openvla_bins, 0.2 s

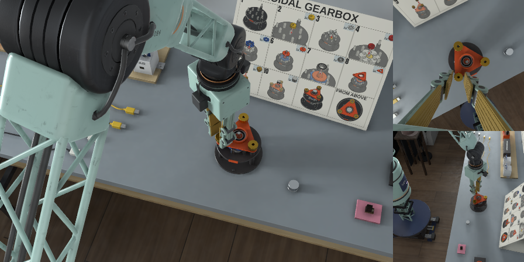R 59 6 1253, 6 51 86, 57 69 -45, 32. Camera 1204, -6 -51 -86

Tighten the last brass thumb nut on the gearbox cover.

128 128 128 126 109 96 47
